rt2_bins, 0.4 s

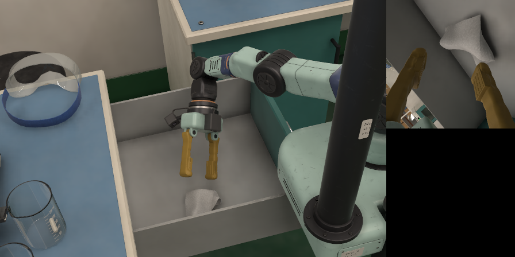R 223 295 76, -75 29 -59, 19 -76 -62, 58. Camera -449 408 889, 70 -11 -71, -23 -97 -7

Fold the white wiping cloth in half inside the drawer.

0 128 128 126 151 104 158 106
